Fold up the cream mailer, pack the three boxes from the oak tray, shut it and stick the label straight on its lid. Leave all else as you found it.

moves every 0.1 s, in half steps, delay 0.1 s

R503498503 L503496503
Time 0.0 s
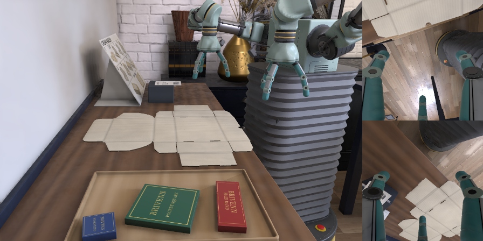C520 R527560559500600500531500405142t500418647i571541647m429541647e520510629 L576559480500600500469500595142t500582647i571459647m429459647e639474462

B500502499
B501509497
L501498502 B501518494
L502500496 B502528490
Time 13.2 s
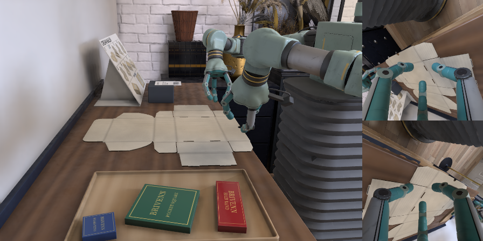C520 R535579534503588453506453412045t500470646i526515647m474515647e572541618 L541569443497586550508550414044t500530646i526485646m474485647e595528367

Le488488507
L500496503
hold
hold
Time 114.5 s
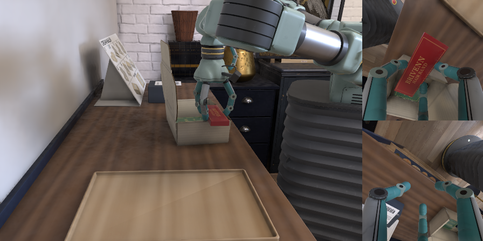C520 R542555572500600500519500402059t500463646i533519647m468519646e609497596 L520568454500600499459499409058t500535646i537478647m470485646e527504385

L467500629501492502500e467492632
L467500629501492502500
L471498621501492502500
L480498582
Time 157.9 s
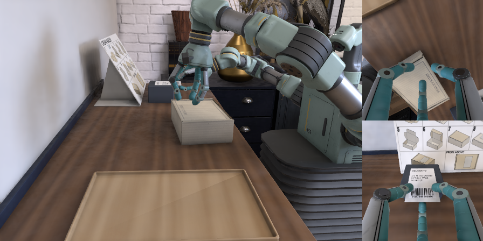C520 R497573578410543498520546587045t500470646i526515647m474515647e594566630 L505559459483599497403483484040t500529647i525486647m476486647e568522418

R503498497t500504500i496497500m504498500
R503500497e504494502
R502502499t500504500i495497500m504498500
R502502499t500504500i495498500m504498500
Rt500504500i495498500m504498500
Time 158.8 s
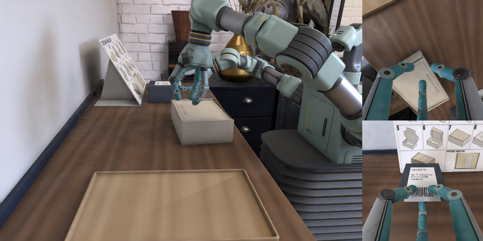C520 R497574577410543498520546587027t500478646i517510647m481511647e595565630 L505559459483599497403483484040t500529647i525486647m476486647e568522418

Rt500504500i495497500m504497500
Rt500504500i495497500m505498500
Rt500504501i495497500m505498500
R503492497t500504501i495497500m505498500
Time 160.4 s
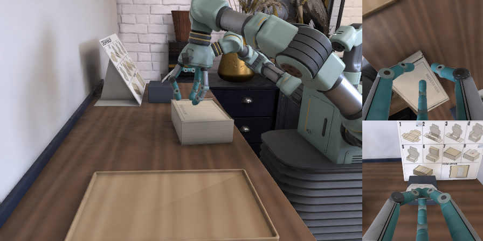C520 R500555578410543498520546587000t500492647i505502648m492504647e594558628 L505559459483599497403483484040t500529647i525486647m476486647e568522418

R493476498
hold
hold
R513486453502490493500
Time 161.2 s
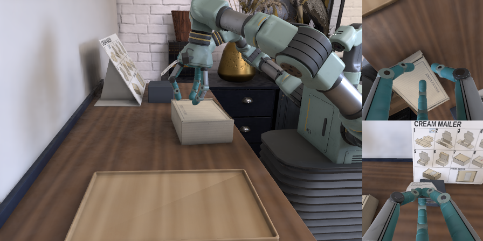C520 R501546565413549491515543589000t500492647i505502648m492504648e587547622 L505559459483599497403483484040t500529647i525486647m476486647e568522418

R533488381503480479500
R534498385505480481500
R533500387503482482500
R532500392503486485500
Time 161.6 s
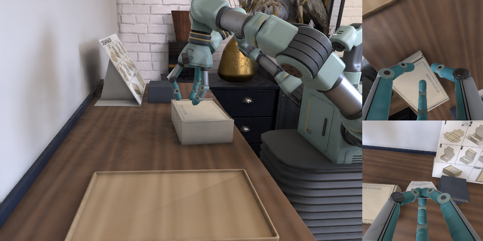C520 R507544542422560482509539592000t500492647i505502648m492504648e580536611 L505559459483599497403483484040t500529647i525486647m476486647e568522418

R530500399503490485500
R529500403503492485500
R524500401503496487500
R517500387501504492500
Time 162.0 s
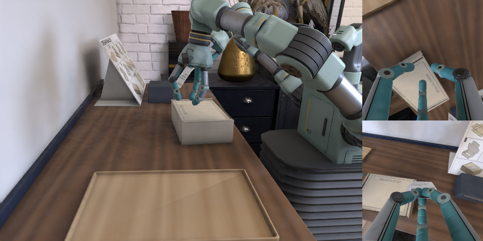C520 R513544524430568477505536593000t500492647i505502648m492504648e573529599 L505559459483599497403483484040t500529647i525486647m476486647e568522418

R510500372500512497500
R504504380500518500500
R503514404500518500500
R502520425500518500500
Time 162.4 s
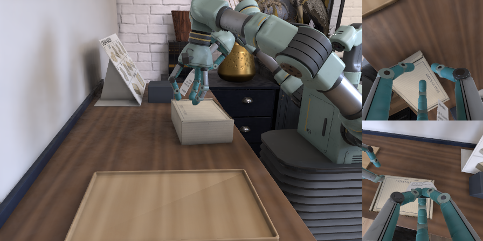C520 R515545503432571482512536593000t500492647i505502648m492504648e567520580 L505559459483599497403483484040t500529647i525486647m476486647e568522418

R503520438500516500500
R502514459
R502504480
hold
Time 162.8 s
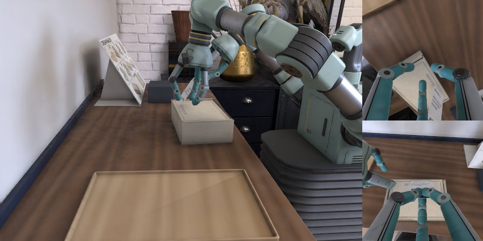C520 R515549491431571489521535591000t500492647i505502648m492504648e564517566 L505559459483599497403483484040t500529647i525486647m476486647e568522418

hold
hold
R503498500
R504506502501500502500
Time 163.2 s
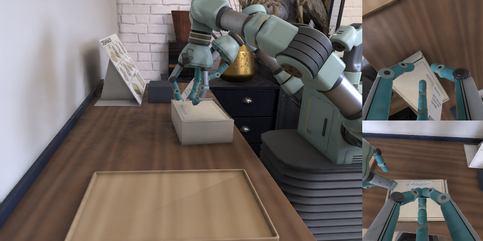C520 R515549490431571489521535591000t500492647i505502648m492504648e564517566 L505559459483599497403483484040t500529647i525486647m476486647e568522418

R507518502503500500500
R510524502504500499500
R511522501
R514516501
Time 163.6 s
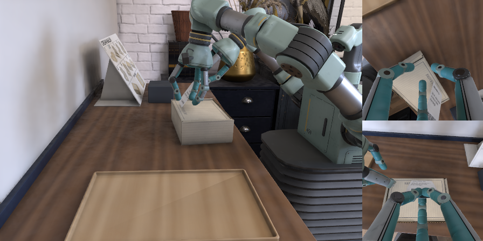C520 R516552491431571490521534592000t500492647i505502648m492504648e563518566 L505559459483599497403483484040t500529647i525486647m476486647e568522418

R518516503
R525518505
R528524505
R528530505 L500500518
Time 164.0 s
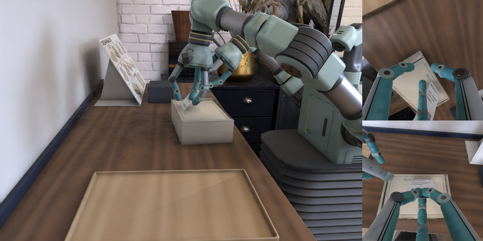C520 R518555491431572490521533592000t500492647i505502648m492504648e563518566 L505559459483599497403483484040t500529647i525486647m476486647e568522418

R525536505 L495502551
R522538505 L491508589
R518540506 L487516615
R514538504 L486526621
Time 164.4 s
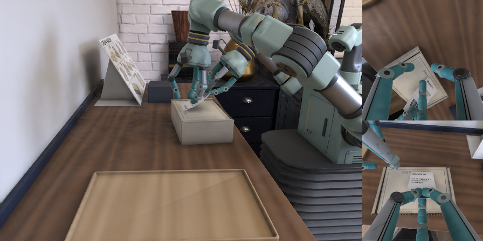C520 R523562492431571490521533592000t500492647i505502648m492504648e562520568 L504559466483599497403483484040t500529647i525486647m476486647e566522425

R508534501 L488536614
R504522499 L494532583
R503512497 L497520544
L500504513
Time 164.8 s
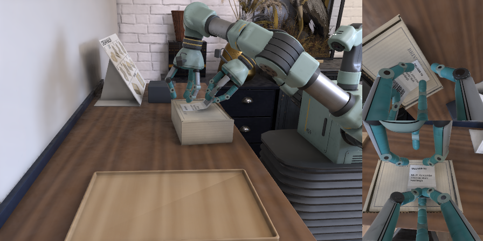C520 R524568492431572490521534592000t500492647i505502648m492504648e560522568 L501565486484599497403484484040t500529647i525486647m476486647e561527443

Rm511494494
Rt500508496i488494493 L503498497
Rm512494493
L503504497
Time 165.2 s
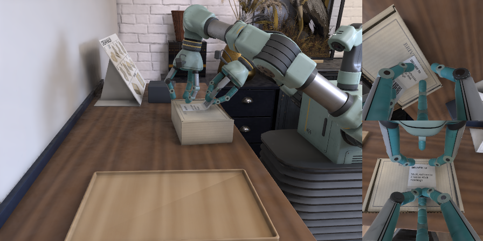C520 R524569492431572490521533592000t500492647i505502648m492504648e560522567 L501566488483599497403483484040t500529647i525486647m476486647e561527444

L506520498
Rt500509496 L507534499
Ri487493492 L506536498
Rm513493493 L504526499
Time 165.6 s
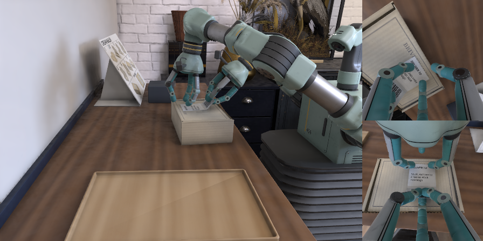C520 R524569492431572490521533592000t500492647i505502648m492504648e560522567 L501570488483599497403483484040t500529647i525486647m476486647e560529442

R503496500
Rt500509495m513493492 L502512499
L500510500
Ri486493492 Li501497501m500498501
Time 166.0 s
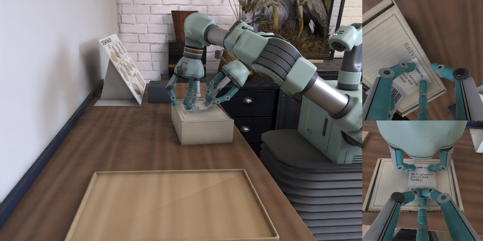C520 R525569492431571490521533592000t500492647i505502648m493504648e560522568 L502572488483599497403483484040t500529647i524487646m475487646e559530440

Lm500497501
Ri486493491m514493492
Rt500510495 Li501497501m499497501
Li501496501
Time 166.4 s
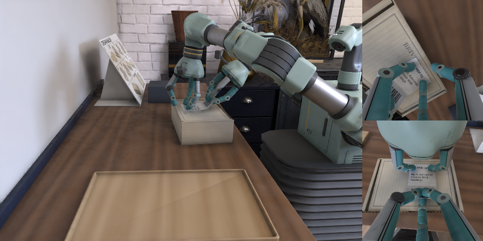C520 R525569492431572490521533592000t500492647i505502648m493504648e560522568 L502572488483599498403483484040t500529647i525487646m476487646e559530440

Li501496502m499496501
Rt500509495i487493492m513493492
Rt500503497i494497495m507497495
Rt500495499i505503498m497502498 Li502496502
Rt500490500i510507499m492505499 Li502495502m499496502
Ri510507500m491506500
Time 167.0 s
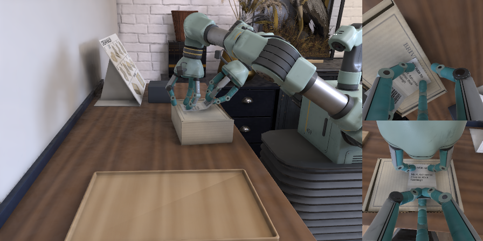C520 R525569492431572490521533592002t500490646i507503646m492504646e560522568 L502572488483599497403483484040t500529647i524487646m475487646e559530440

Rm491506501 Lm499495502
Rm494505500
Rm496504500 Li502495502
hold
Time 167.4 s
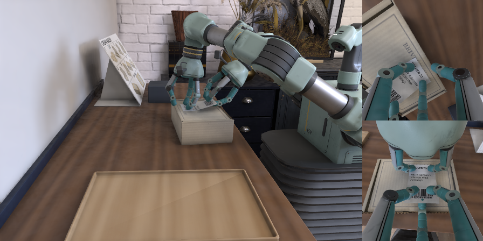C520 R524569492431571490521533592021t500482647i515509647m482509647e560522568 L502572488483599498403483484040t500529647i524486646m476486646e559530440

Li503495502
Rm500501500 Lm498495502
Rm501501500
Rm502500500
R507492499
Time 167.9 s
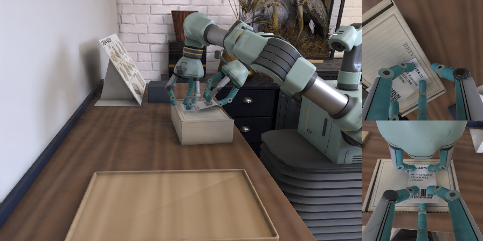C520 R524569492431571490521533592023t500482647i516509647m481511647e560522568 L502572488483599498403483484040t500529647i524486646m476486647e559530440

R511488501m502500500
R518480503m502500499 Li503494503
R525476502 Lm497495502
R528470503m501499500
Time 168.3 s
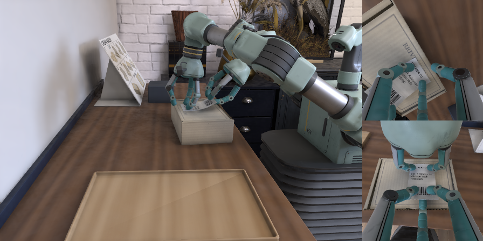C520 R526567493431572490522533592021t500482647i516509647m484510646e561521568 L502572488483599498403483484040t500529647i524486647m476486647e559529440

R527472501 Lm497495501
R517480502 Li504494502
R508490501
hold
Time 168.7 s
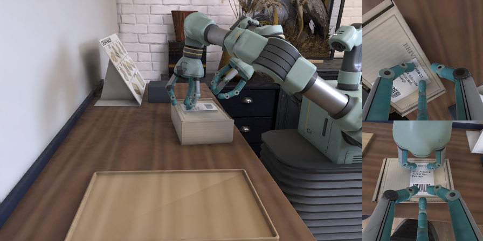C520 R530563493431571490521533592021t500482647i516509647m484509647e564518568 L502572488483599497403483484040t500529647i524486647m475485647e559529440

Li505494502m497496501
hold
R501494510 L503508500
R501484541 L503494500i505494502
R500472575 L511484501i506494502
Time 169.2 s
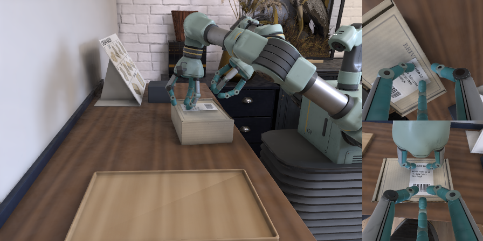C520 R530562494431572490521533592021t500482647i516509647m484509647e564518569 L502572488483599497403483484041t500529647i524486646m475485646e559530441

R501462598 L529478504
R501460604 L545480507i501500500m501502500
R497462599 L551496505i497504499m502504499
R493466592 L542512504i496505498
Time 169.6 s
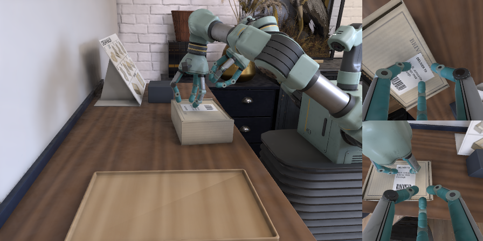C520 R530556511431571490521534592021t500482647i516509647m484509647e570520584 L507569489483599497403483484047t500529647i529481648m473482648e561527439

R492472577 L527524501
R493478558 L514524501
R499486533 L506514498
R500492513501500502500 L503508497
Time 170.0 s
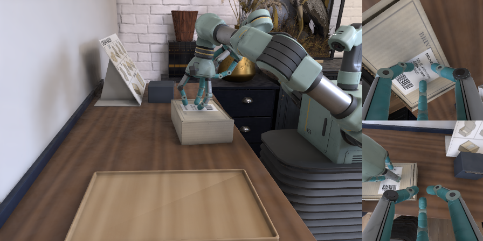C520 R528552525431572490521534592021t500482647i516509647m484509647e577524598 L511572490483599497403483484041t500529647i526486646m475487646e561527435

R500498500 L500508497500500500500i499499501
Li499498501m501498501
Lm501497501
L500506497
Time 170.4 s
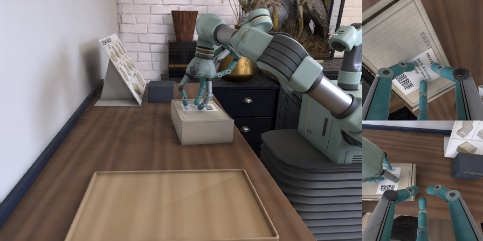C520 R528551526430571490521533592021t500482647i516509647m484509647e578524599 L511572490483599498403483484041t500529647i525487646m474487646e561527435

L502494499i499497501
L510482499m502496502
L528476503i499497501m502497501
L545478504i500500501m501500500
L554496505i501501500m500502499
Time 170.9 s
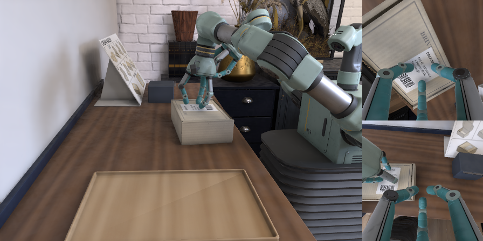C520 R527552526431571490521533592021t500482647i516509647m484509647e578524599 L513570490483599497403483484042t500529647i524484647m476484648e562526435

L547512503m499502499
L530524501i500501499
L514524501
hold
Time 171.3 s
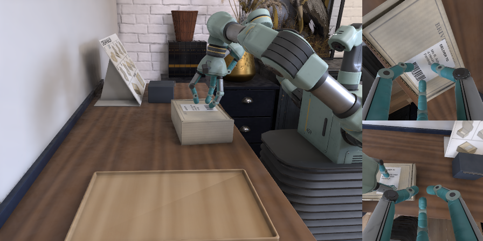C520 R528552526430571490521533592021t500482647i516509647m484509647e578524599 L521571491483598497403483484041t500529647i525485647m475486647e563525431

L503508500
hold
Li500498501m499498501
L500508497m499497502
hold
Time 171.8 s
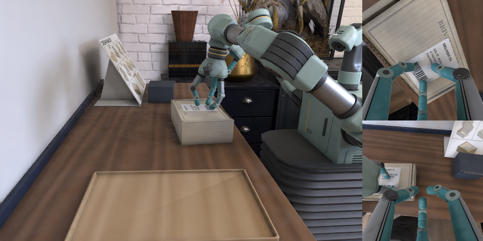C520 R528552526430571490521533592021t500482647i516509647m484509647e578524599 L521573491483599497403483484040t500529647i525487646m476487646e562526431

Li500497502
Lm499496502
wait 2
Li501496502m499495502
Rt500499500i501501500m499500500 Lt500501500i502496501m498494501
Rt500490500i508505500m491505500 L500498500t500509500i510491501m489489501
Rt500482500i516509500m484509500 L502480499t500518500i520485500m479484500
Rt500475500i522512500m478513500 L504462483t500518500i525483500m474482499
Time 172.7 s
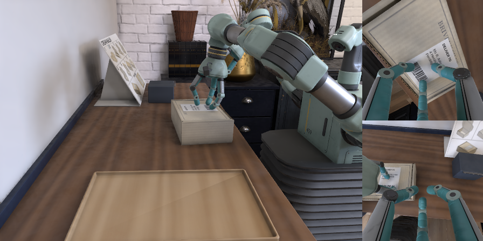C520 R528552526431571490521533592021t500481647i516510647m484509647e578524599 L521572491483599498403483484041t500529647i524486646m475487647e563526431

Rt500478500i521512500m480512500 L508448462i516491499m482490498
L509444443i504500499m496500499
L510446434i497504500m504505500
R501496502 L514454426
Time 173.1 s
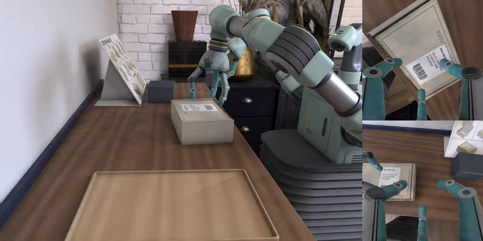C520 R528552526431571490521534592076t500454647i540523647m461523647e578524599 L522565486483599497403483484089t500548647i546472647m452470646e566521428

R501492510 L519462416
R500490516m499500500 L524470407
R500488516 L527472402
R500490516 L528474399
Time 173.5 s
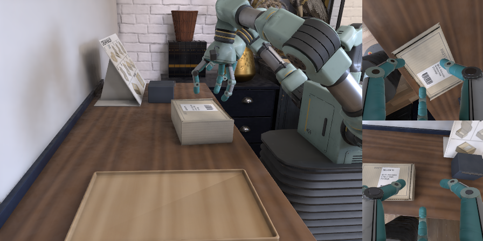C520 R527551527431571490521533592081t500452647i542524647m458524647e579525600 L525558472483599498403483484082t500549647i543475647m457475646e572518417

R500490516 L526474400
R500490516 L527474402
R500488516 L527474404
R499490511 L521480428
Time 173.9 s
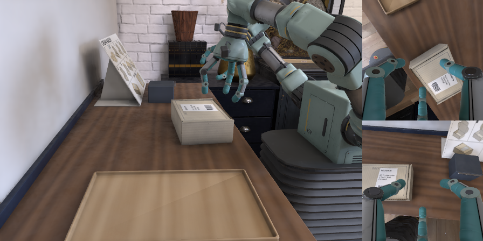C520 R527549530431571490521533592081t500452647i542524647m458524647e580526603 L529554454483599498403483484082t500549647i542475647m457475646e580517402

L512488459
hold
R501498502
hold
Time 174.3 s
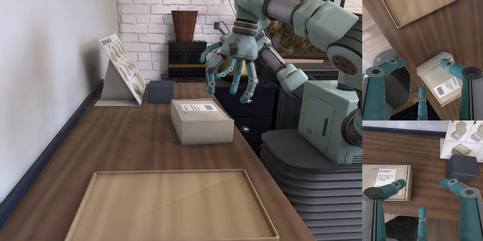C520 R527548532431571490521533592081t500452647i542524647m458524647e581526604 L532551444483599498403483484082t500549647i542475647m457475646e585516396

hold
L503498500
hold
hold
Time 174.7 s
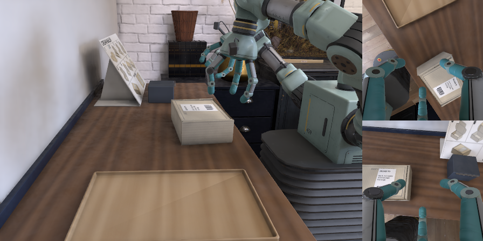C520 R527548532431571490521533592081t500452647i542524647m458524647e581526604 L532551445483599497403483484082t500549647i542475647m457475646e585516396

hold
hold
hold
hold
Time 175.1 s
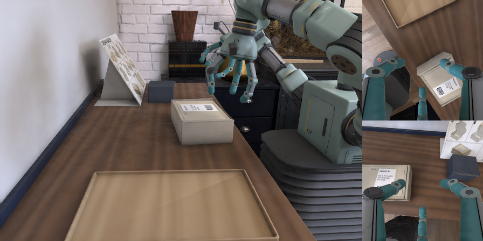C520 R527548532431571490521533592081t500452647i542524647m458524647e581526604 L532551445483599497403483484082t500549647i542475647m457475646e585516396

done
